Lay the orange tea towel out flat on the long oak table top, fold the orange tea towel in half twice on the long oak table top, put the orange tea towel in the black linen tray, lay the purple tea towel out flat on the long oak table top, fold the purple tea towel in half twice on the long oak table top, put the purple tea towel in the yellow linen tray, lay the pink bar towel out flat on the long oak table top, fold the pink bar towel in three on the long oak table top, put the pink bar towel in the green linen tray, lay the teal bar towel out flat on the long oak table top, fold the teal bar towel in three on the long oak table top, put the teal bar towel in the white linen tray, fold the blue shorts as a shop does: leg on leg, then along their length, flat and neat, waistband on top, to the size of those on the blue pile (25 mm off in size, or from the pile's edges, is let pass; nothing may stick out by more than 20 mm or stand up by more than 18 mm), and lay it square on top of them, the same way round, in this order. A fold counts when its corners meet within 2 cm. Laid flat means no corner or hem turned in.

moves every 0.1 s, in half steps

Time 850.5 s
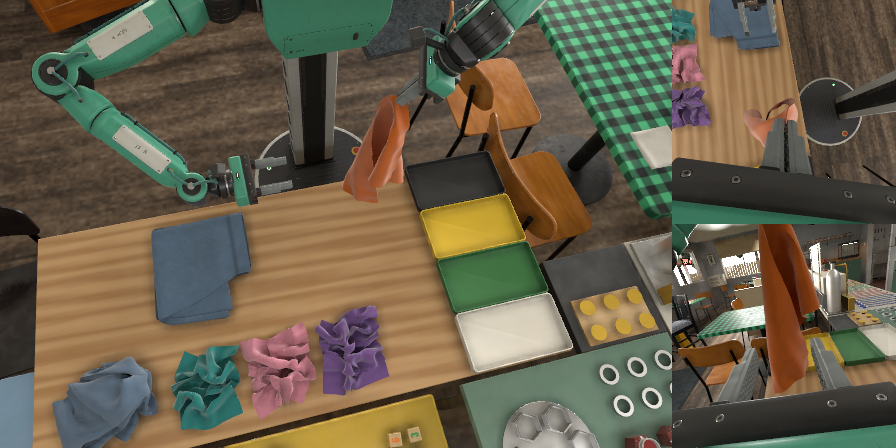C566 R482736384597504524524500403055e358705425 L540686397450586505513501599002e629631464

R508496503 L502498504500518498500
R508494505 L502500504500518498500
R510494505 L502498502498518498500
R510496505 L500498502498518500500
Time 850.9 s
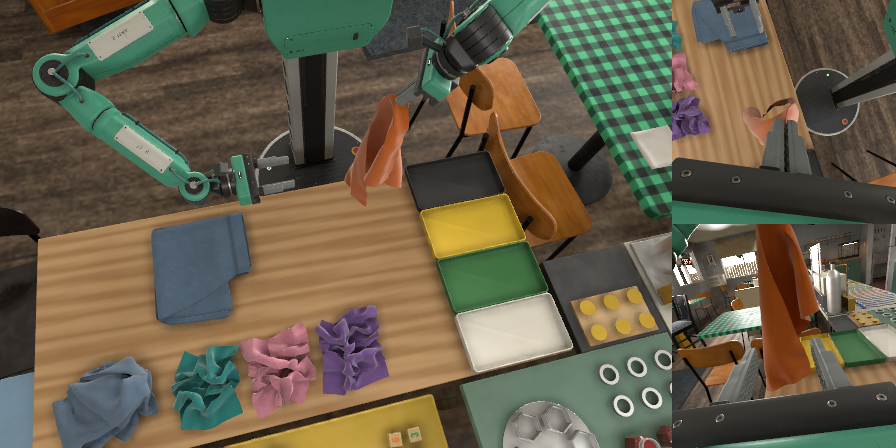C566 R484735384597504524524500403055e359705424 L540686397452587511526502597002e628632461

R510496505 L500498504500518500500
R508494503 L502498504500518498500
R508494503 L504498504498518498500e490500483
R510496505 L502500504498518498500e490500483
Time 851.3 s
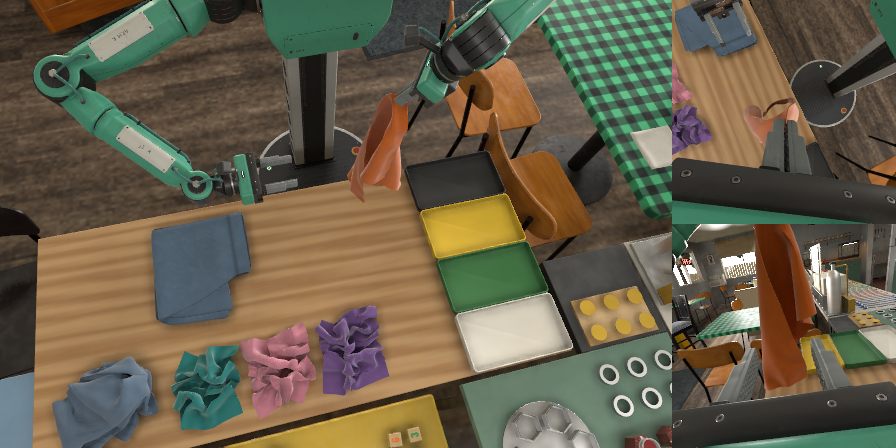C566 R485735384597504524524500403055e359705423 L540686397455588517539502592002e627633458

R510496505 L502498504498518498500e490504483
R510496505 L502498504500518498500e490506481
R510494503 L502498504500518498500e490506481
R510496503 L502498504500518498500e490506483
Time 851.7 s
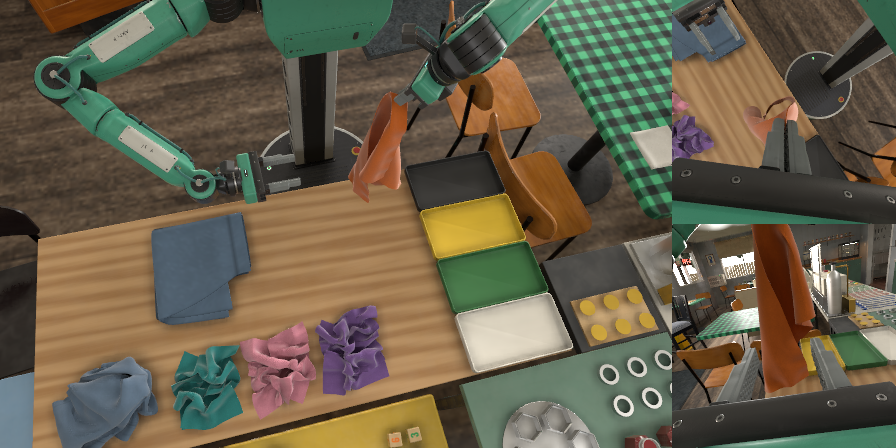C566 R487734384597504524524500403055e360705422 L540686397459589523551501586002e625634454

R510496505 L502498502498518500500e490506483
R510494505 L502498502498518500500
R510494505 L502498504500518498500
R508496505 L502498504500518498500
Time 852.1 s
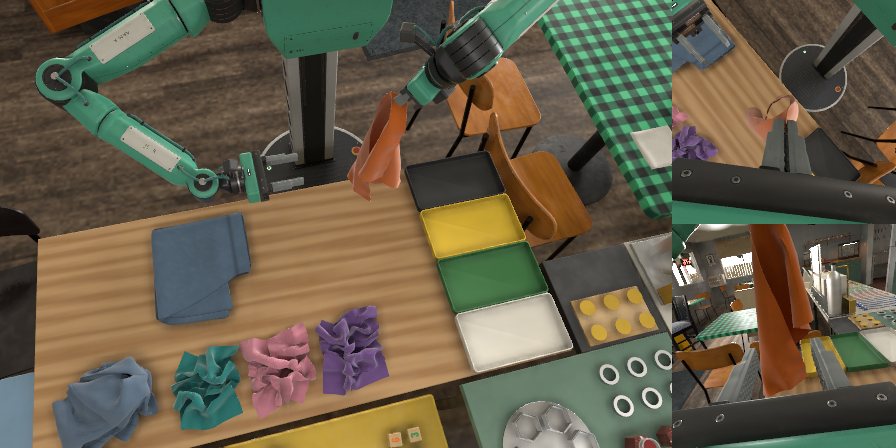C566 R489734385597504524524500403055e361706421 L540686397464589527562501578002e623634452

R508496505 L502500502498520498500
R510498505 L504500502498518498500
R510496505 L504498502500518498500
R510496503 L502496504500518498500
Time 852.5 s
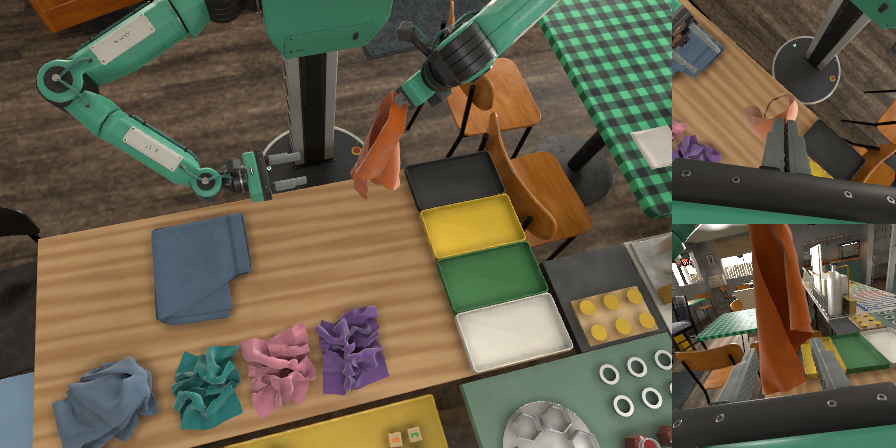C566 R490733385597504524524500403055e361706420 L540686397469590532572501569002e621636449

R508496503 L502498504498518498500
R508496503 L502500502498518498500e485500486
R510494505 L502500502500518498500e485500486
R510494505 L502498502500518500500e487502487
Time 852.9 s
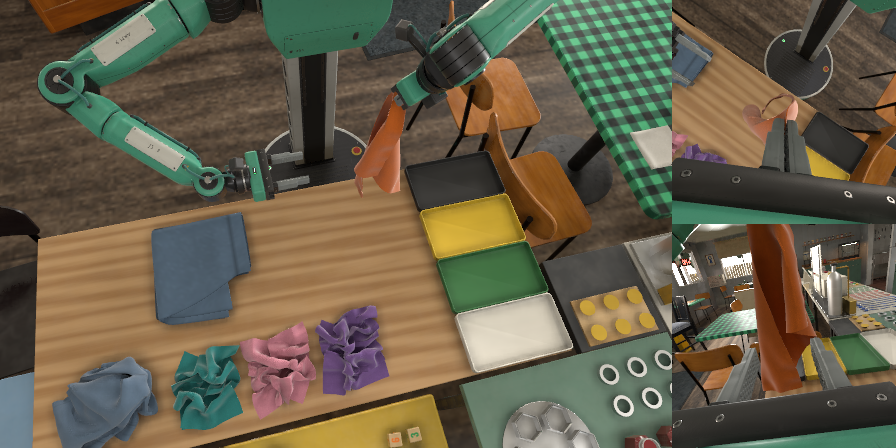C566 R492733385597504524524500403055e362706419 L540686397475590535581500559002e618635446

Le493504491
R504498502
hold
hold
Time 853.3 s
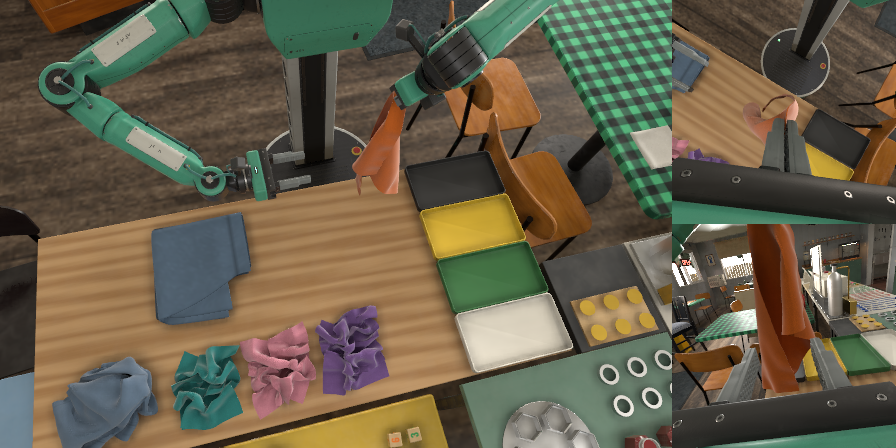C566 R493732385597504524524500403055e362706419 L540686397476590536583500555002e618636445

hold
hold
hold
hold
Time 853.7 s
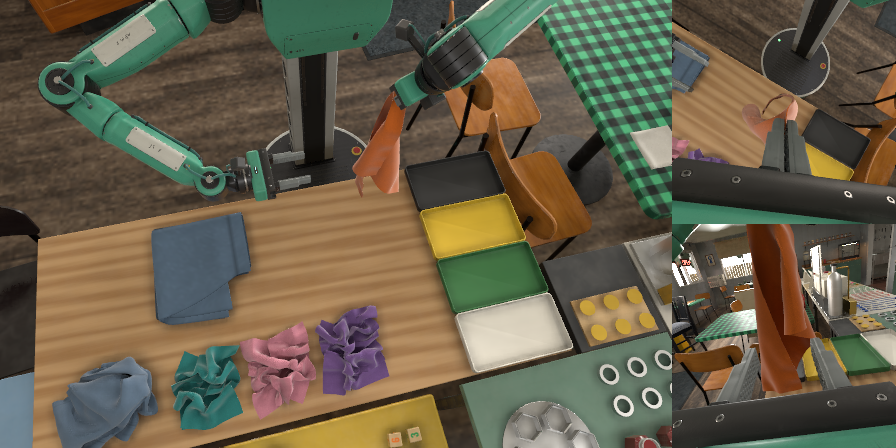C566 R493732385597504524524500403055e362706419 L540686397476590536583500555002e617636445

hold
hold
hold
hold
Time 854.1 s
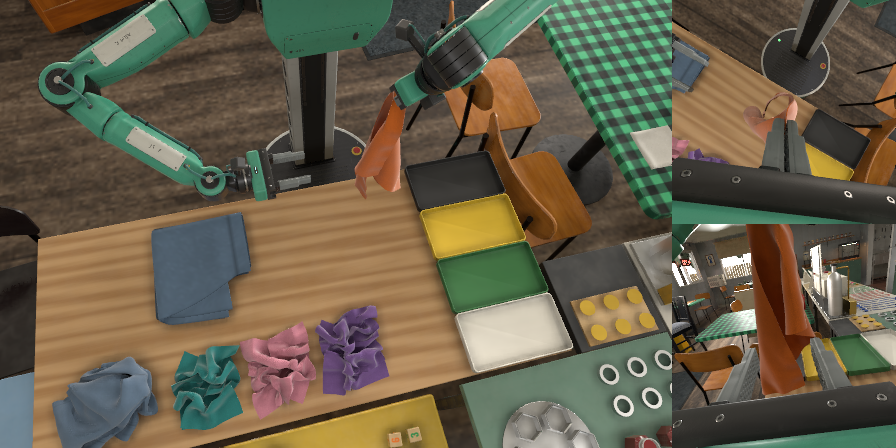C566 R493732385597504524524500403055e362706419 L540686397476590536583500555002e617636445

hold
hold
hold
hold
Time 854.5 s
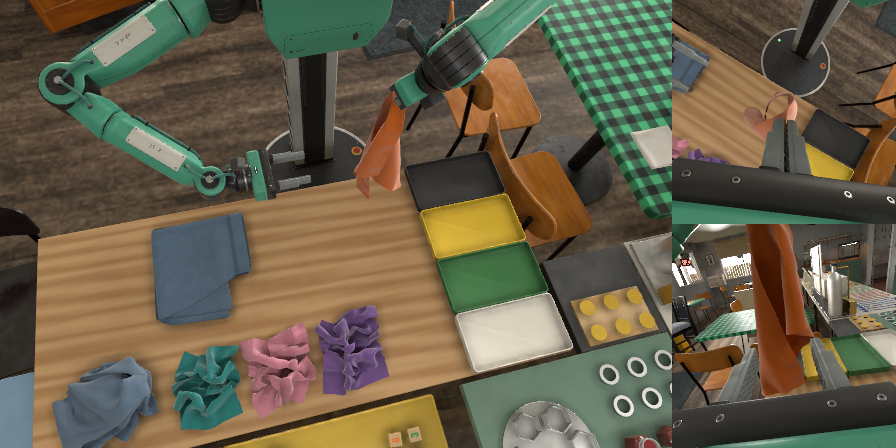C566 R493732385597504524524500403055e362706419 L540686397476590536583500555002e617636445

hold
hold
hold
hold
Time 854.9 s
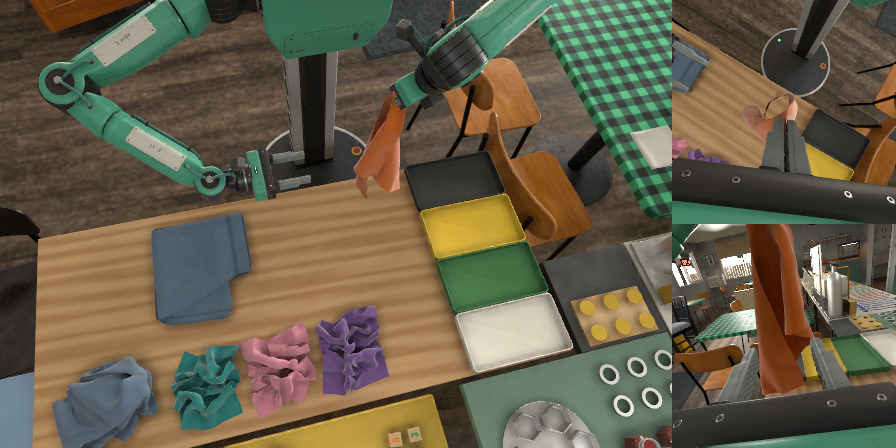C566 R493732385597504524524500403055e362706419 L540686397476590536583500555002e617636445

hold
hold
hold
hold
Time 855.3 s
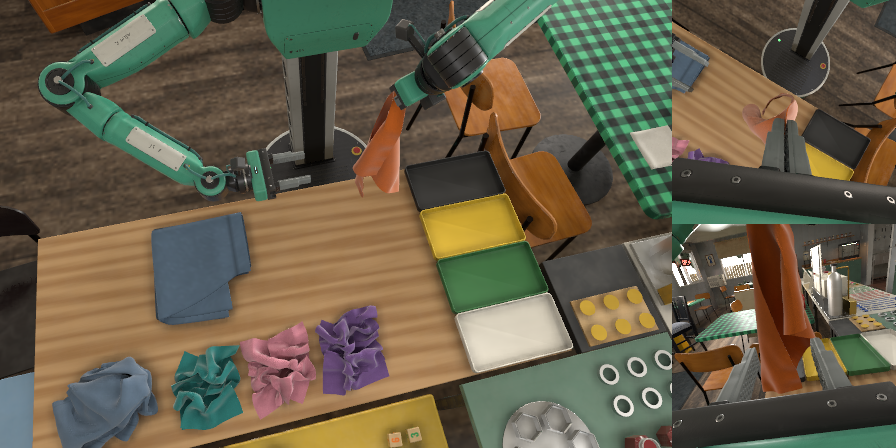C566 R493732385597504524524500403055e362706419 L540686397476590536583500555002e617636445

hold
hold
hold
hold
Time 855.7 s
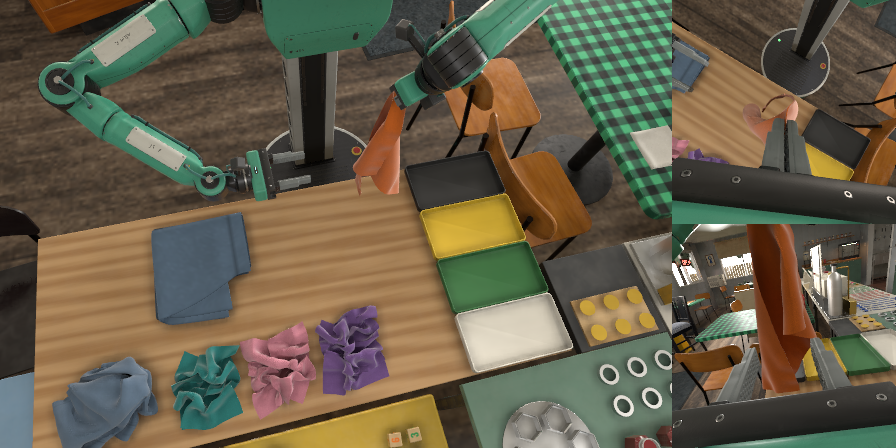C566 R493732385597504524524500403055e362706419 L540686397476590536583500555002e617636445

hold
hold
R510502503500506496493 L502498504498494500500
R520506504499512492500 L502498504498486500500
R524508504497514490492 L504498504500482500500
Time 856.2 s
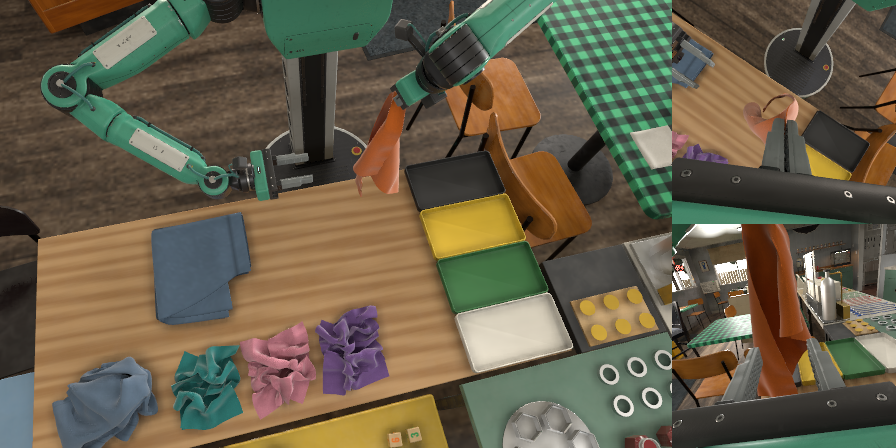C566 R495733385598500518518499402041e362708419 L540686397474591534580500561002e618635447

R524508504499514490500 L504498504500482500500
R524508504499514490500 L502500504500482500500
R522506504499514490500 L500500504500482500500
R522506504499516490500 L500498504500482500500
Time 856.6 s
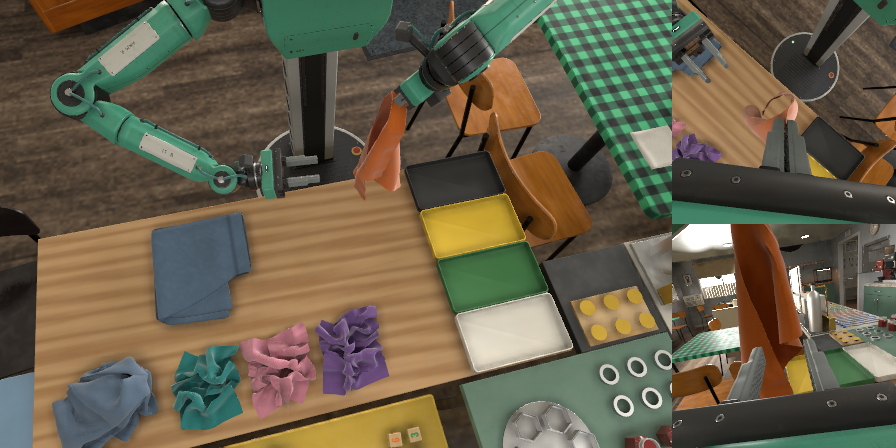C566 R500735386599493508508497400042e364715420 L540687397470591530571500571002e620635449

R522506502499516490500 L502498504500482500500
R522508502499514490500 L502498502500482500500
R522508502499514490500 L502498502500482500500e503492510
R522508504499514490500 L502498502500482500500
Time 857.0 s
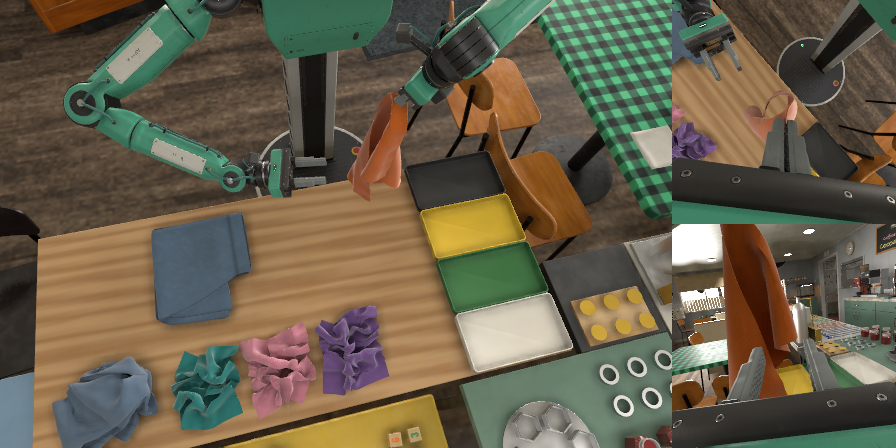C566 R504737385599485497497496400042e366725422 L540686397466591526560499580002e622633451

R522508504499514492500 L502498502500482500500
R522508504499514492500 L502498502500482500500
R522506504499514490500 L502498502500482500500
R520506504499514490500 L502498504500482500500
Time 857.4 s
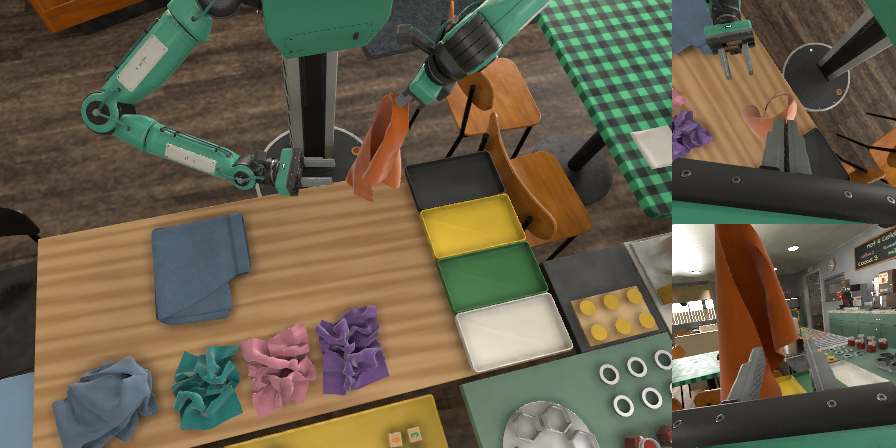C566 R509739386597479488486496401042e369737426 L540686397463591522549499587002e623632454

R520508502499514490500 L502498504498482500500
R522508504497514490500 L500498504498482500500
R522508504497516490500 L500498504500482502500e501492510
R520508504499516490500 L502500502500482502500
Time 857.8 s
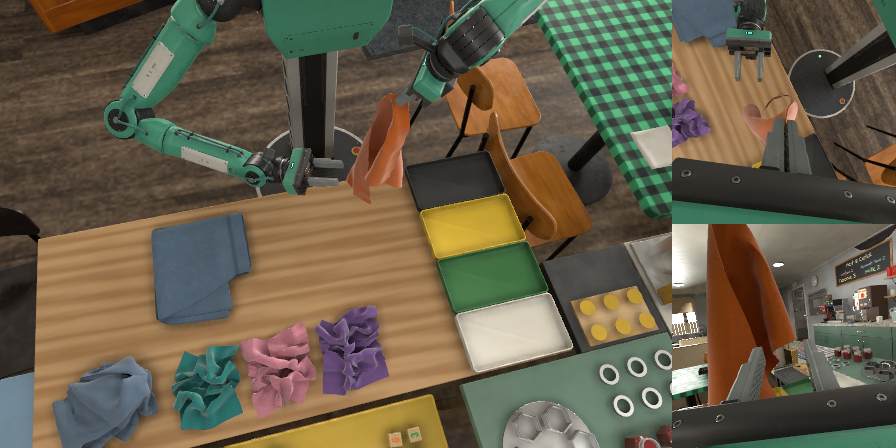C566 R513741386593471478475496403042e375751434 L540686397460590516537500593002e624631457

R520508504499514490500e543574549 L502498502500482500500
R520508504499514490500 L502498502500482500500
R518508504499514490500 L502498502500482500500
R518508504499514490500 L502498502500482500500
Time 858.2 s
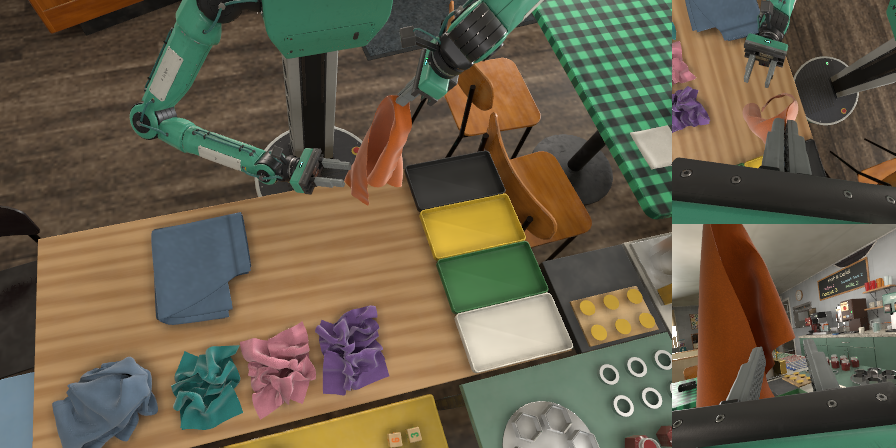C566 R517743386588464469465497406042e384766444 L541686397459590511524500597002e625629460

R518508504499514490500e555558556 L500498502500482500500
R518508504499514490500e558558560 L500498502500482500500
R516508504499514492500 L502498504500484500500
R510504503501510494500 L502498504500490500500
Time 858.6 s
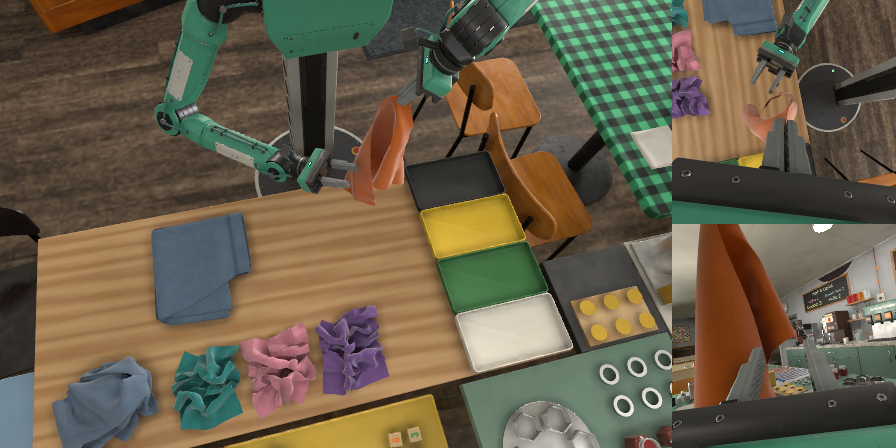C566 R521745387582458460456499410042e396777456 L541686397458590506512499599002e626628463

L500498502
hold
hold
hold
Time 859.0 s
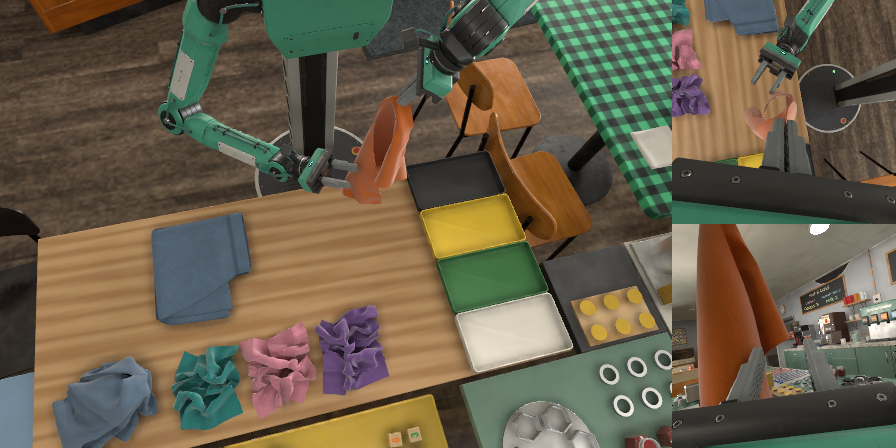C566 R521745386581458459455500411042e398779458 L541686396458590506512499599002e626628463

hold
L499496506
hold
L498498504
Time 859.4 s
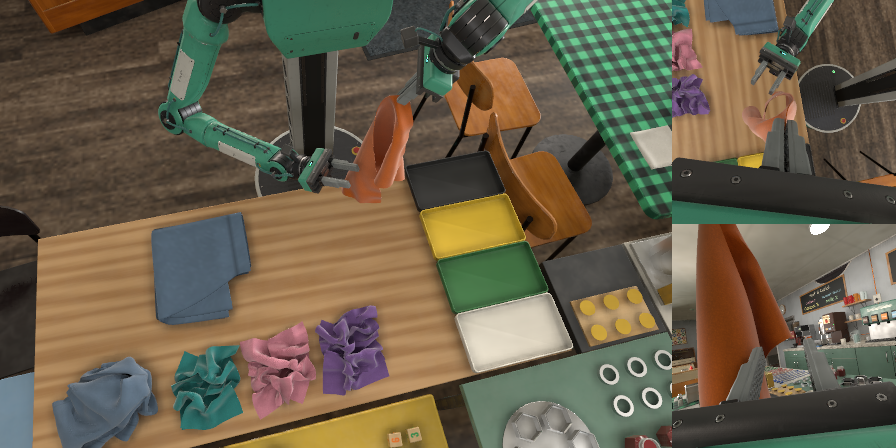C566 R521745387581458460455500410042e398779458 L541686397458590506512499599002e626628463

hold
hold
hold
R500498502
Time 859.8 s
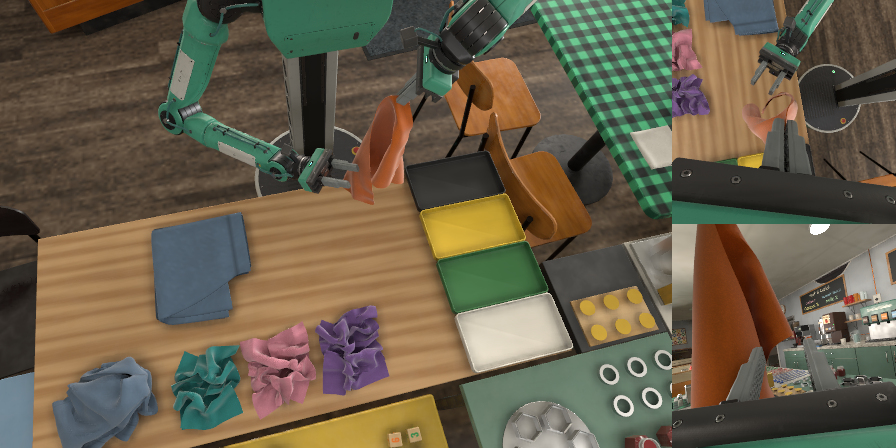C566 R521745386581458460455500410042e398779458 L541686397458590506512499599002e626627463

hold
hold
hold
hold
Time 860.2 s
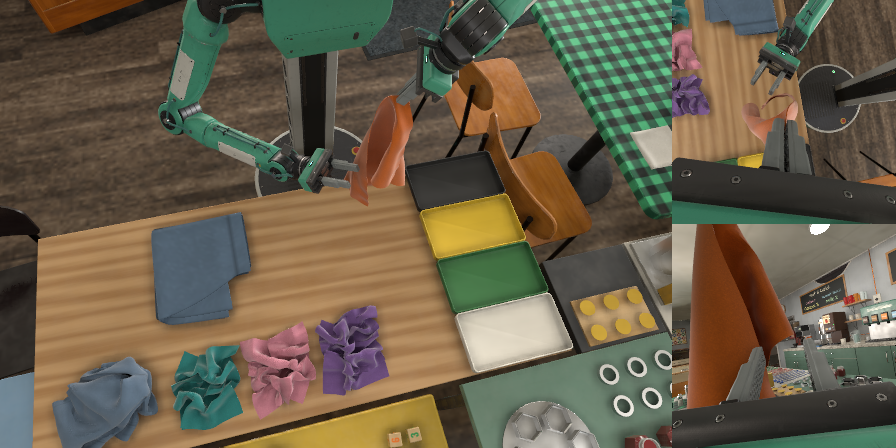C566 R521745386581458460455500410042e398779458 L541686397458590506512499599002e626627463

hold
hold
hold
hold
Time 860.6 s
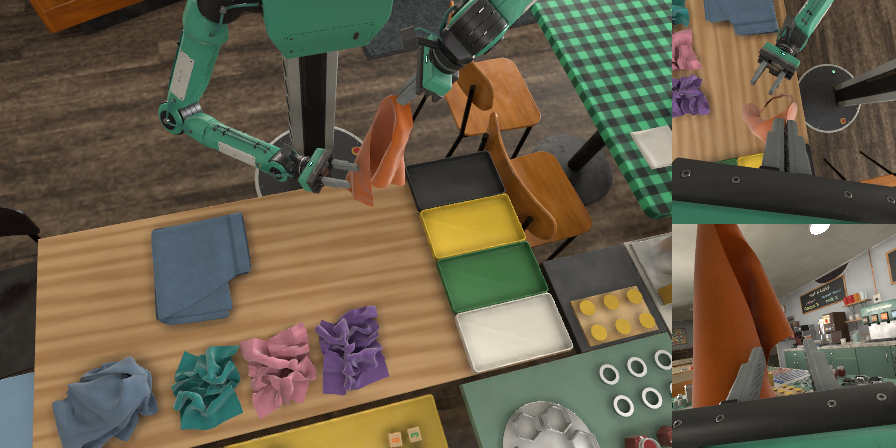C566 R521745386581458460455500410042e398779458 L541686397458590506512499599002e626627463

hold
hold
hold
hold
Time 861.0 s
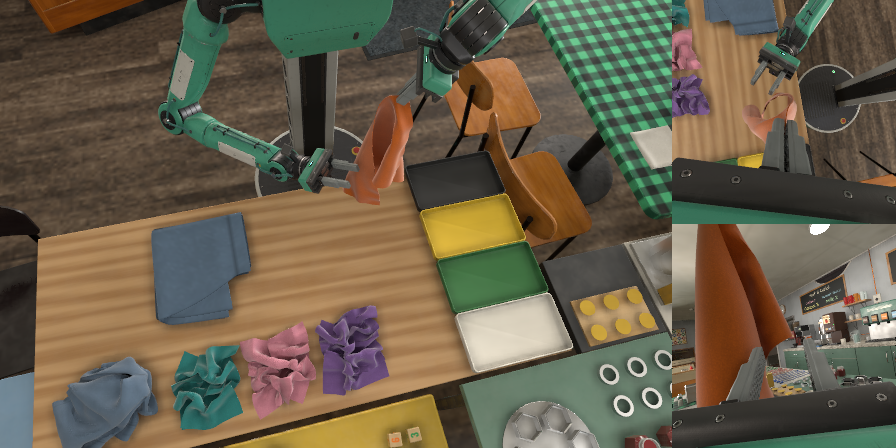C566 R521745386581458460455500410042e398779458 L541686397458590506512499599002e626627463

hold
hold
hold
hold
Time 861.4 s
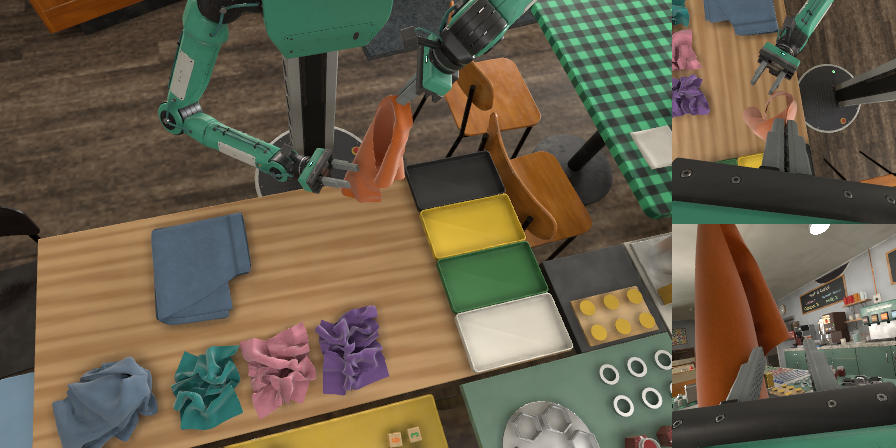C566 R521745386581458460455500410042e398779458 L541686397458590506512499599002e626627463

hold
hold
hold
hold
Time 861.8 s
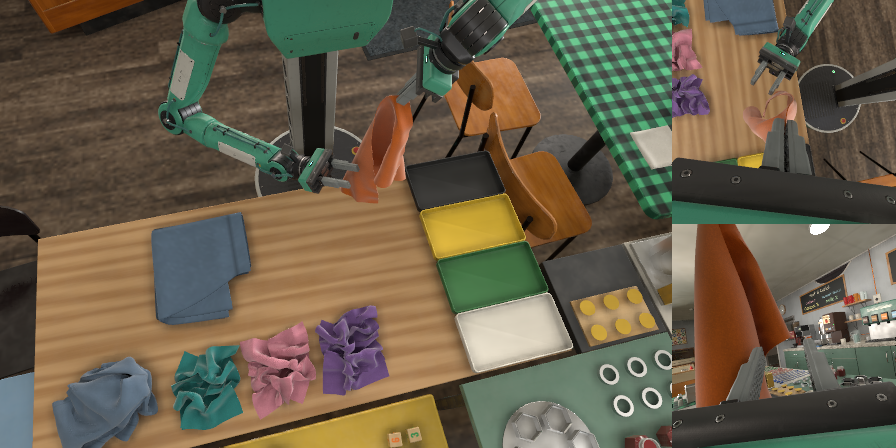C566 R521745386581458460455500410042e398779458 L541686397458590506512499599002e626627463

hold
hold
hold
hold
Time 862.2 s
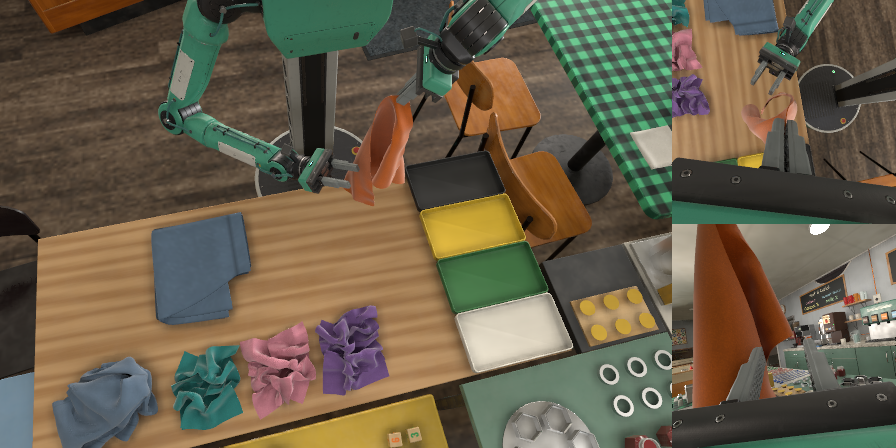C566 R521745386581458460455500410042e398779458 L541686397458590506512499599002e626627463

hold
hold
hold
hold
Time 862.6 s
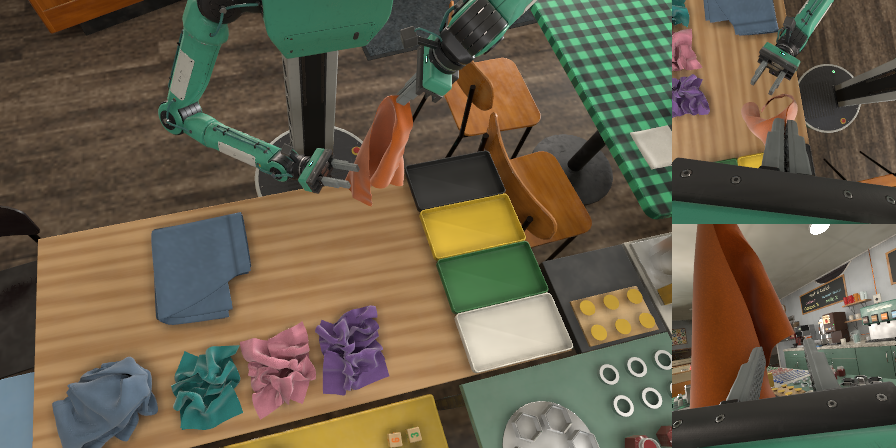C566 R521745386581458460455500410042e398779458 L541686397458590506512499599002e626627463

hold
R488504501500492502500 L498496502498510498500
R478508498500486504500e459470466 L498494502498522498500
R472510495502484504500e457466468 L496496500498526496500e488504479
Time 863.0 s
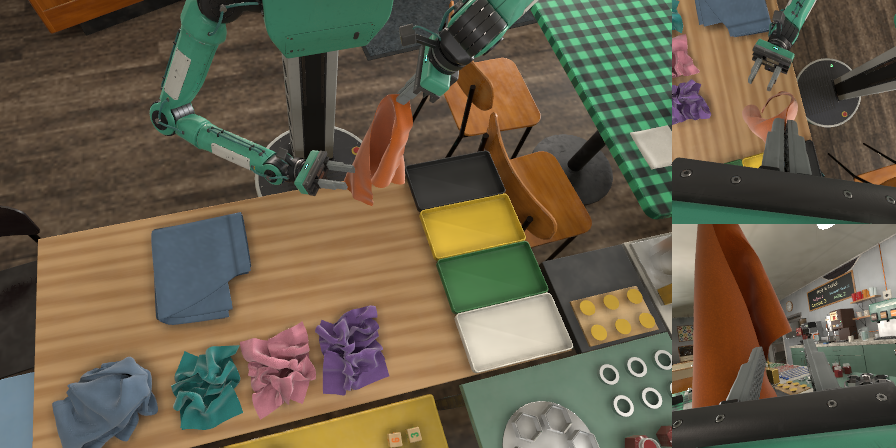C566 R518747386584460465461499408042e393775454 L541686397459591509522500598002e625628462

R472512499502484504500e459464470 L498496500498526496500e488502479
R472510501500482504500e457458466 L500494502498526498500e488506479
R472512501499482506500e458456462 L500494502498528498500
R474512501501484506500e462456462 L500496502498528498500
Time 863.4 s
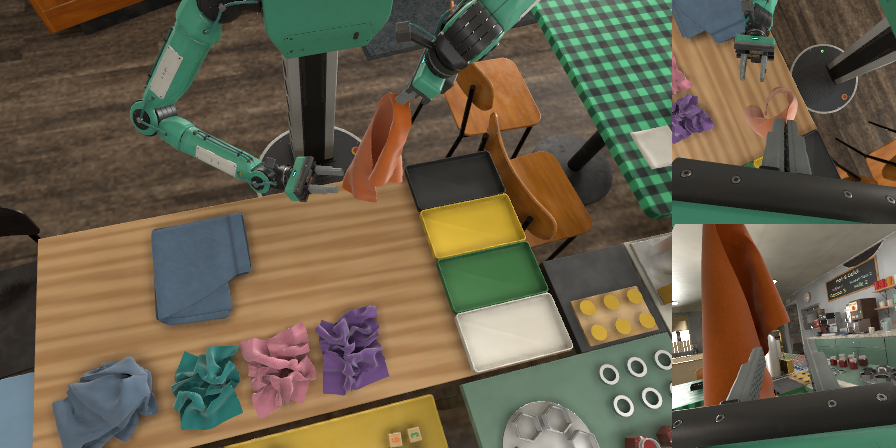C566 R512750385590463476473499404042e384767448 L540685396464592516541501591002e623629458

R474512499502484504500 L500496500498526496500
R472512499502484504500 L502496502498526496500
R472512499500482504500 L502496502498526498500
R474510501500482504500 L502496502498528498500
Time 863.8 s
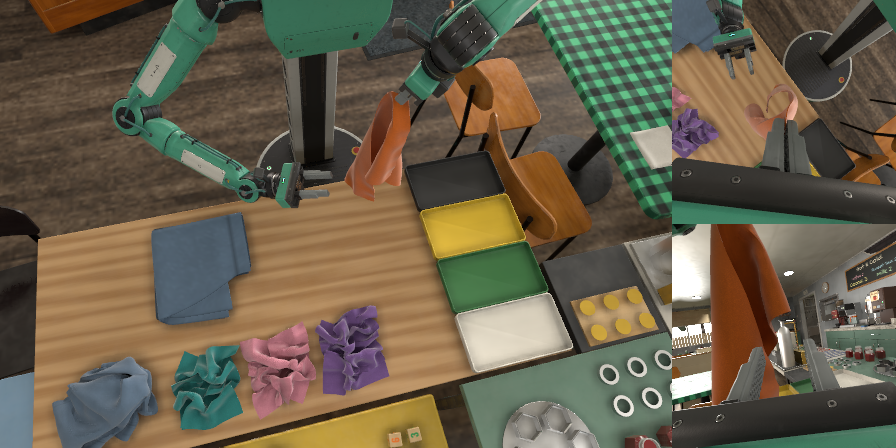C566 R506752385593466487486499401042e377758441 L540684396470593521558501581002e621630454

R474510501501484506500 L502496500498528498500
R474510501501484506500 L502494500498526496500e484502482
R474510501500484504500 L502494502498526496500e483500484
R486512503500486502500 L502496502498526498500e486502483
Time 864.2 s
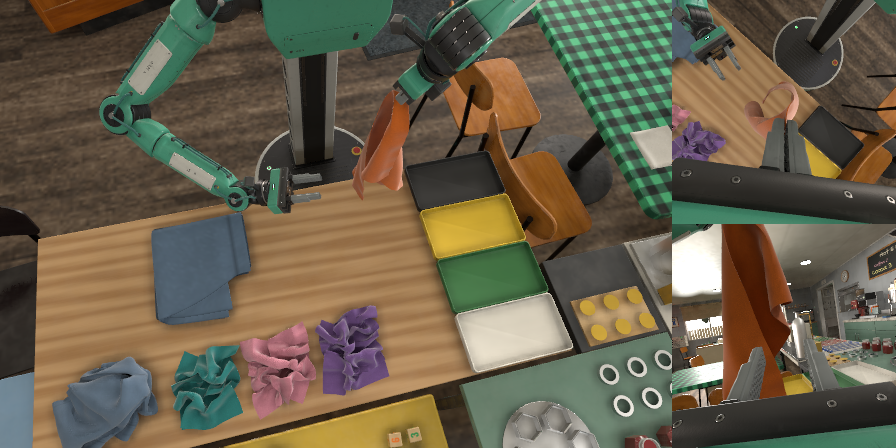C566 R500755385595469497497500400042e372750437 L540684396477594525573500568002e618631450

R501514506500488502500 L502496502498526500500
R510516505500488502500 L504496502498528500500
R512516505500488502500 L504496502496528500500
R510514505498490502500 L502494500496526500500
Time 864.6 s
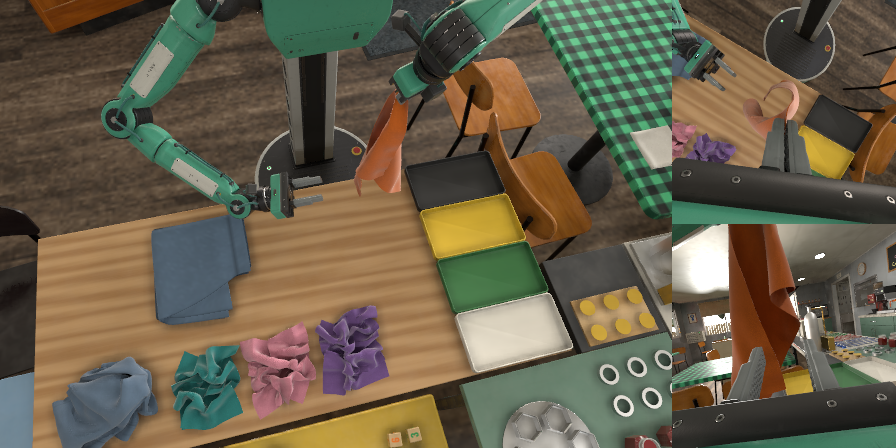C566 R502759385595470506506500400042e374750433 L541683395482595527585501552002e616632447

R508514505500490502500 L502494502498528500500
R505514507500490500500 L500494504498528502500e489504487
R508516505500490500500 L502496502496526500500e489502491
R509514507500490502500 L502494502496526500500e489504489
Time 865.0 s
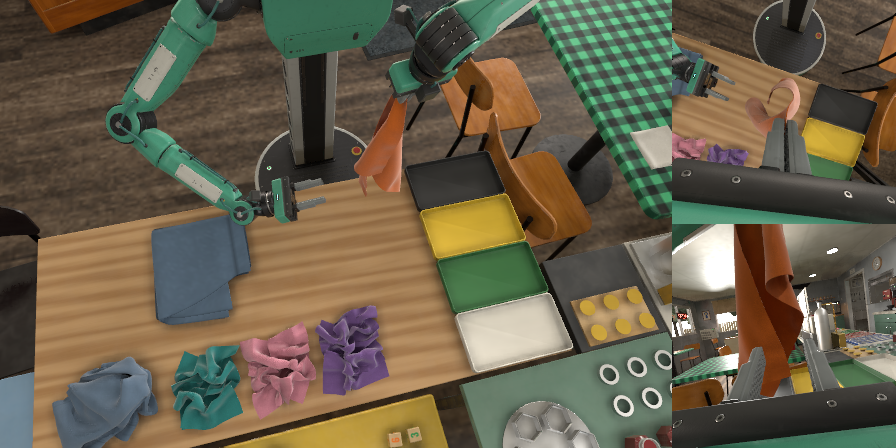C566 R503762386595471513513500401042e377751430 L541682395488595528594502534002e614633445

R509514507498490502500 L502494502498528500500e489506487
R509514507498490502500 L502494502498528500500e491504487
R509514507500490502500 L502496502496528500500e491506487
R509514507500490502500 L502496500496526500500e493506489
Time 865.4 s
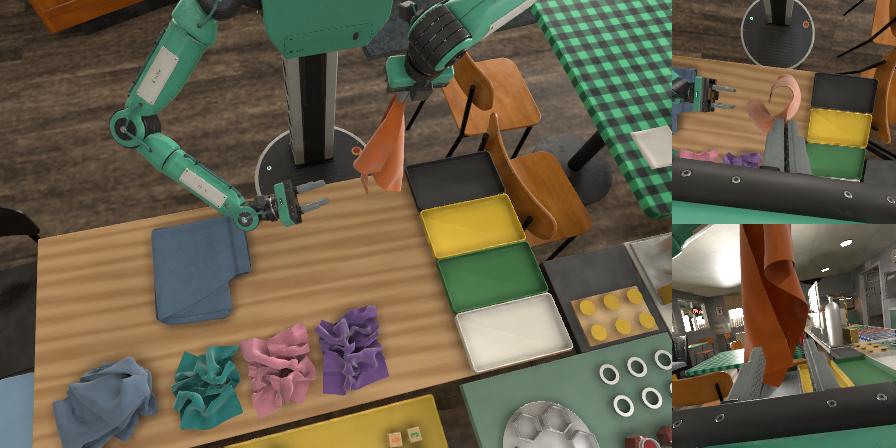C566 R505766387594472520521500402042e380751427 L541681395494596528599502513002e613633443

R508514505500490500500 L504496502498526500500e491506489
R508514505500490500500 L504496502498528500500e493506489
R509516507500490502500 L502496500496528500500e493506489
R509516507500490502500 L502494500496528500500e491504489
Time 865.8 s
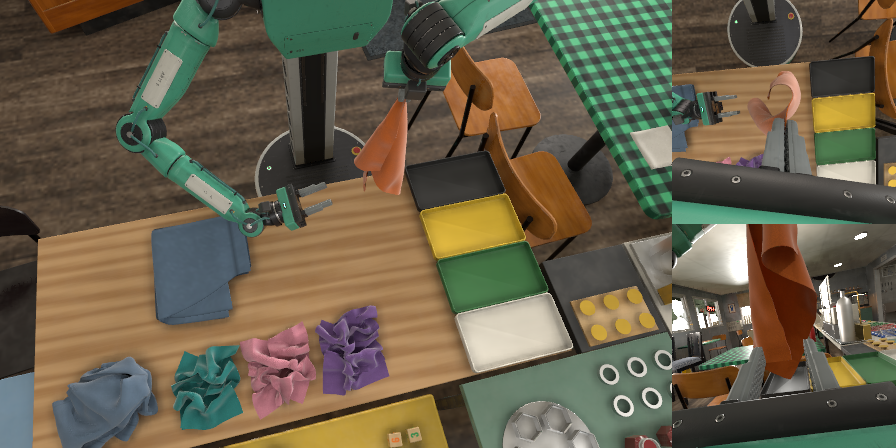C566 R506769387592472527528500404042e384752424 L541681394500596527600502493002e611634442

R509514507500490502500 L502494500498526500500e493504491
R509516507500488502500 L502494500498526500500e493506491
R510516505498488500500 L502494500498528502500e493506491
R510516503498490500500 L500496500496528502500
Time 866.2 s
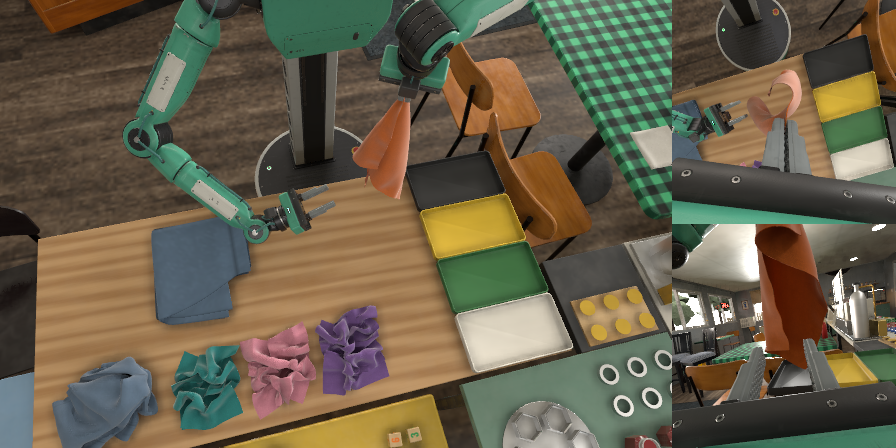C566 R508773388590473535536499407042e388754421 L541680393504597525596503473002e610635440

R510514505500490502500 L500496500496526500500
R507514507500490502500 L502496500496526500500
R508514505500490502500 L502494500498528500500
R508514505500490502500 L502496500498528500500
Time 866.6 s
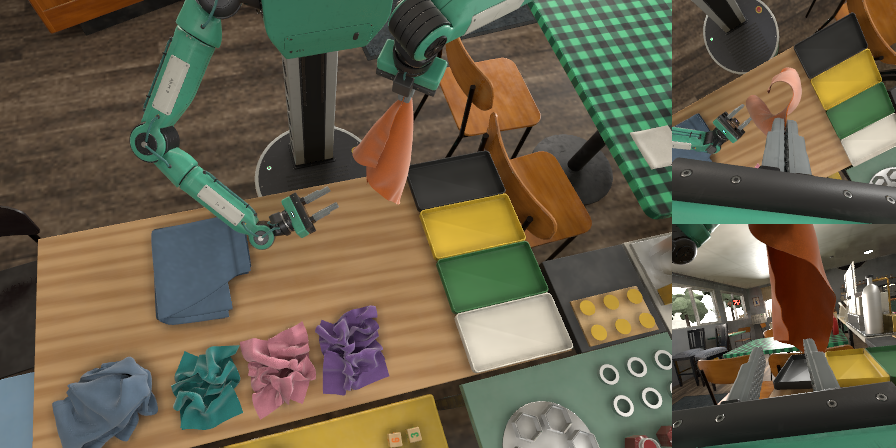C566 R509777389587474541543500410042e393755419 L541679393509597521589502454002e609636439

R508514505500490502500 L502496500496526500500
R508516503500490502500 L500496502496526500500e494500495
R508512505498490500500 L500494502498526500500e494500495
R506506505 L502496502498516500500
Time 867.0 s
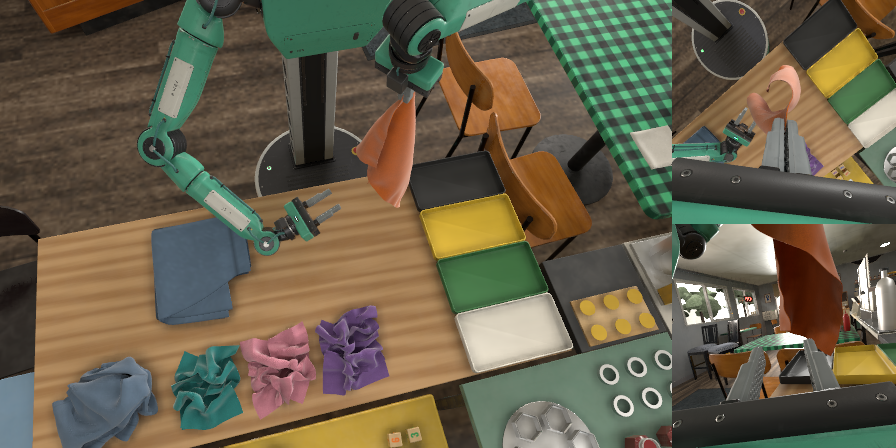C566 R511780389584474548549500413042e397755416 L541679392513598517579500438002e609636438

L502498502
R500500502
hold
hold
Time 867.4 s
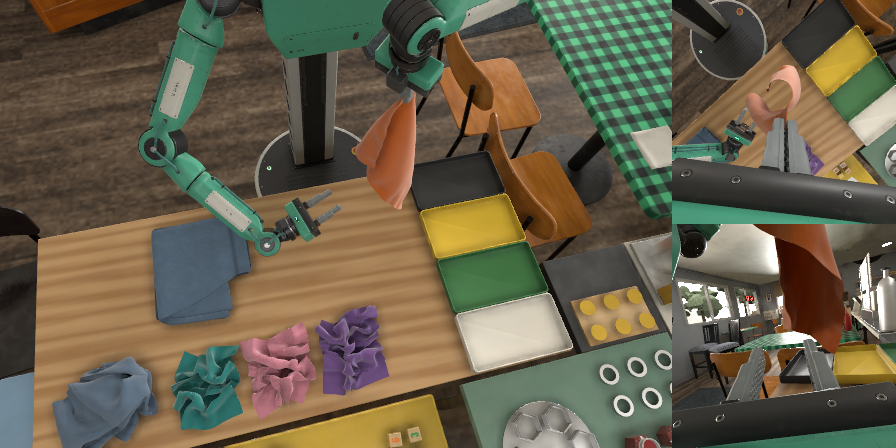C566 R511780389584474548549500413042e398756416 L541679392513598517578500438002e609636438

hold
hold
L502498502500502500500
hold
